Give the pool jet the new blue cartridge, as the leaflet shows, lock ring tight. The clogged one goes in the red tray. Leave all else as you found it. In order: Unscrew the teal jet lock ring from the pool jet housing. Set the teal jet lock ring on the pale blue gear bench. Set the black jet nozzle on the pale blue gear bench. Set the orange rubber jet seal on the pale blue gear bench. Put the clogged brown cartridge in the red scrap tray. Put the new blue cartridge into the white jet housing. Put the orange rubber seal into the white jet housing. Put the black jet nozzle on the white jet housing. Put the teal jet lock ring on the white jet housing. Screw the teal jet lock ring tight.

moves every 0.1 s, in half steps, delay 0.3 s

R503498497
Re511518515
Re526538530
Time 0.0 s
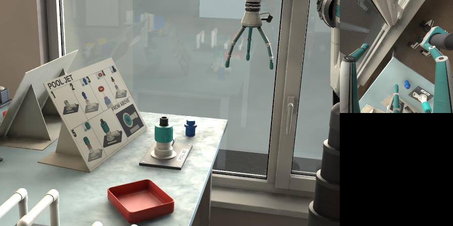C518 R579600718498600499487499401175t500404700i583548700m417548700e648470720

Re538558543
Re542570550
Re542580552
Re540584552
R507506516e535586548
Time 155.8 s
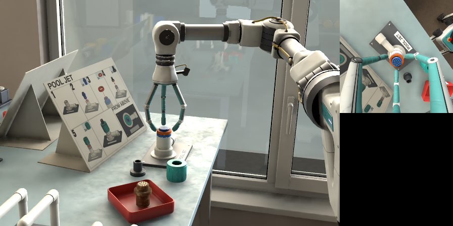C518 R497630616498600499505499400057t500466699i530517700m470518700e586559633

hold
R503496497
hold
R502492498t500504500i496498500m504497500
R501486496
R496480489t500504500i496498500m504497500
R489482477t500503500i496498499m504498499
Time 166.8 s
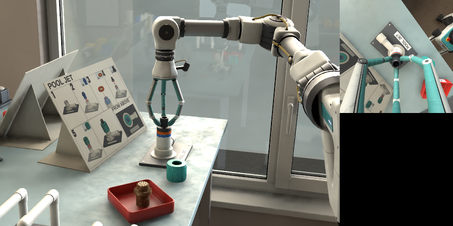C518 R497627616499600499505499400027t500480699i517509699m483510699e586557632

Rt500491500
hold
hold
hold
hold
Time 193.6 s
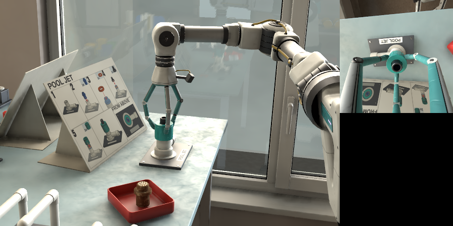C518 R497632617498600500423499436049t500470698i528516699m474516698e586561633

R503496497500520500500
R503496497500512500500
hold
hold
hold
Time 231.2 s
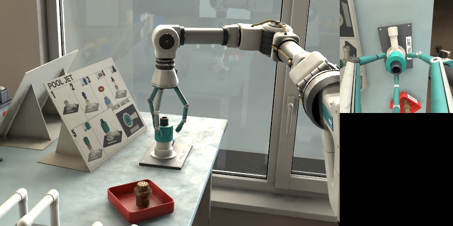C518 R498633615500600498577499436072t500458699i536521699m463522699e586562633

R500498498500358500500
R500498498500364500500
R500496498500370500500
R502496498500386502500e502510502
R502496498500402502500
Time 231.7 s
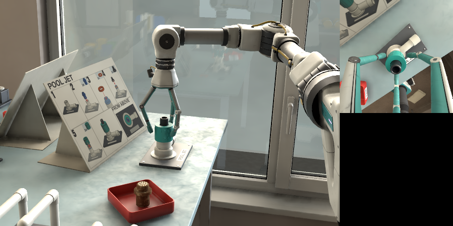C518 R499633615502600498598499519072t500458699i536521699m463522699e586563633

R502498498500424500500
R502498498502442500500
R503496497502464500500
hold
hold
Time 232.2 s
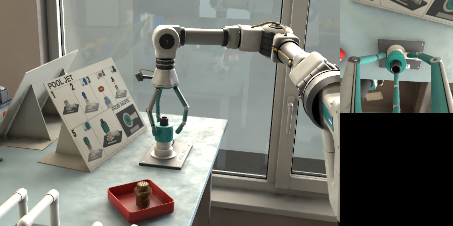C518 R499633615502600499562499578072t500458699i536521699m463522699e586563634

hold
hold
R501496496t500502500i498498500m502498500
R499496496t500508500i493496500m507496500
Rt500512500i490494500m510494500
Rt500512500i490494500m510494500
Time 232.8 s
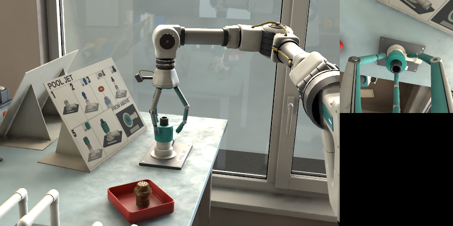C518 R500633615502600500553499585071t500458699i536521699m463522699e586563634

Rt500504499i495497499m504497499
Rt500517495i478487493m521488494
Rt500531489i460477483m538478484
Rt500539485i452472477m547473478
Rt500538486
Rt500537487
hold
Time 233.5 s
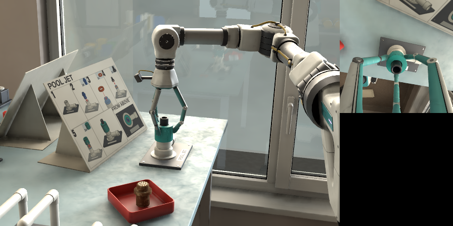C518 R499633615502600500553499585049t500470698i527516699m473516698e586563633

hold
R504496499500504500500
R504496499500510500500
R504496499500516500500
R502496498500524500500
R502496498500532500500
R502496500500538500500
R502496500500544502500
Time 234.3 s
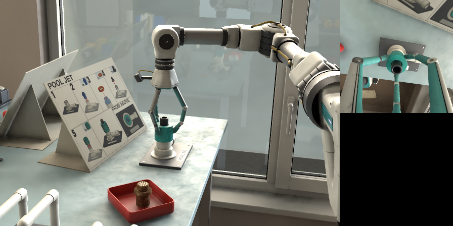C518 R499633615502600500557499582049t500470698i528516699m474517698e586563633

R502496500500548502500
R502496498500550502500
R502496498500552500500
R504498499500552500500
R504498499500552500500
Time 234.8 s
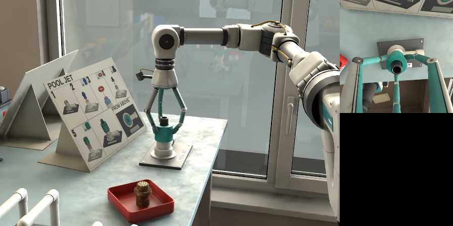C518 R499634615502600499579499561049t500470698i527516699m473516698e586562633

R504498499500552500500e500510502
R502498500500550500500
R502498498500550500500
R502496498500552500500
R502496498500552500500
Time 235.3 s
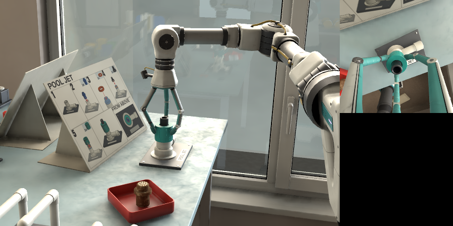C518 R499634615502600499594499534049t500470698i527516699m474516698e586562633

R502496498500552500500m545471478
R502496498500552502500
R502496498500552502500
R502496498500550502500
R502496498500550500500
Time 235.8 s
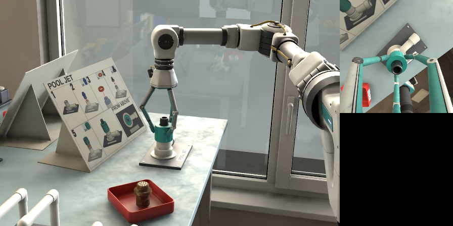C518 R498634615501600498600499500049t500470698i527516699m473516698e585562633

R502496498500550500500
R502496498500550500500
R502496498500550500500
R502496498500550500500
R502496498502552500500
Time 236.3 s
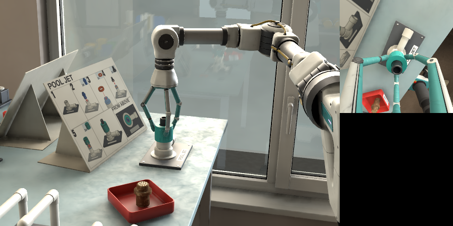C518 R498634615500600498593499462049t500470698i527516699m473516698e586562633

R502496498502552500500
R502496498502550500500e502508502
R502496498500550500500t500536488m547472478
R502496498500548502500
R502496498500546500500
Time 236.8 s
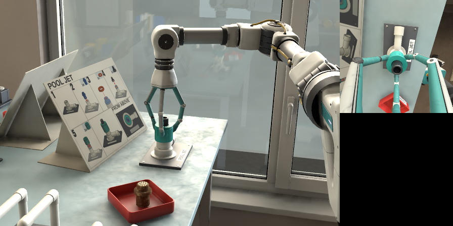C518 R497634615500600498576499435049t500470698i527516699m473516698e586561633

R504496499502540500500
R504498499502534500500
R504498499500528500500
R504498499500520500500
R502498498500514500500
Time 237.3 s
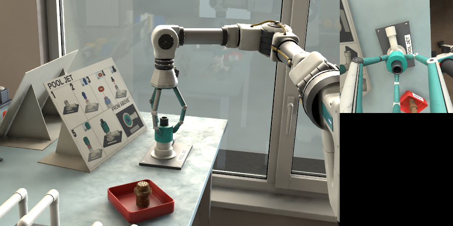C518 R497634615499600498553499415049t500470698i527516699m474517698e586562633

hold
Ri451473477m545470478
hold
hold
R504496499502502500500
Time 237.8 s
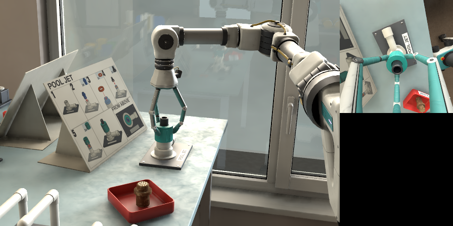C518 R497634615499600498543499410049t500470698i528515699m474518698e586562633

R504496499502506500500
R505498497500510500500t500535488i450474477m544469478
R505498497500514500500
R505496497500518500500
R503496497500522500500
R503496497500524500500
R502496498500524500500
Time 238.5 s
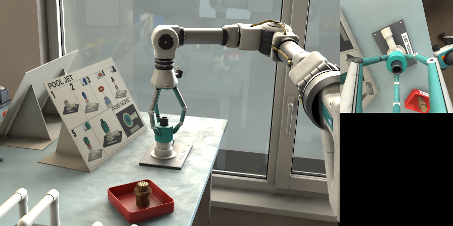C518 R497634615499600498539499408049t500470698i527516699m474517698e586562633

R504496499502522500500
R505496497502520500500
R505496497502516500500
R505496497500514500500
Ri450476477m544468478
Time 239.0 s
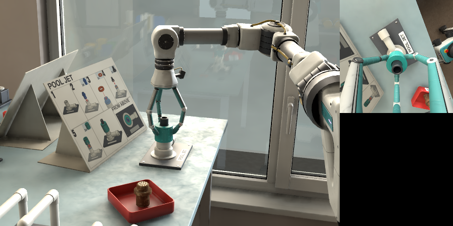C518 R497634615499600498526499403049t500470698i528515699m474517698e586562633

hold
hold
hold
R503496497500506500500
R503496497502510500500
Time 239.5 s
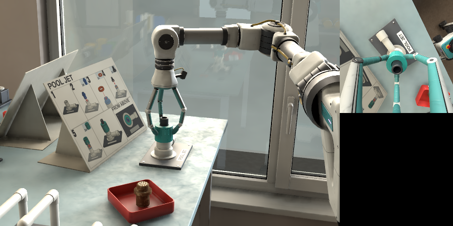C518 R497634615499600498519499402049t500470698i528515699m474517698e586562633

R503496497502516500500
R505496497502522500500
R505496497500524500500
R505496497500526500500i449477477m542467478
R505496497500524500500
